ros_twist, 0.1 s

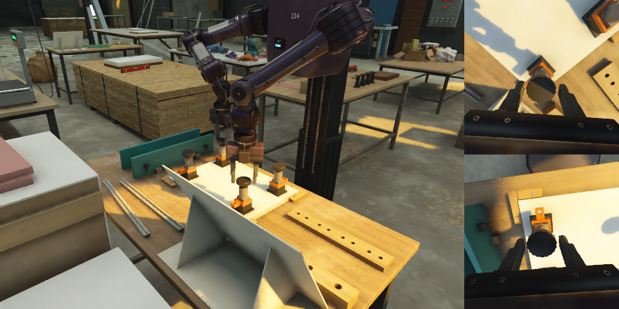R 320 -144 130, 0 0 -100, -10 99 0, 56. L 446 176 131, 0 0 -100, -77 64 0, 56. Base. Camera 987 887 625, -52 -75 -42, -82 57 1

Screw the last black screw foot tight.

right_twist: {linear: {x: 0.000, y: 0.000, z: 0.000}, angular: {x: 0.00, y: 0.01, z: 1.05}}
right_gripper: {position: 0.056}
left_twist: {linear: {x: 0.001, y: 0.001, z: -0.005}, angular: {x: 0.00, y: 0.00, z: 1.04}}
left_gripper: {position: 0.062}
cmd_vel: {linear: {x: 0.000, y: 0.000}, angular: {z: 0.00}}
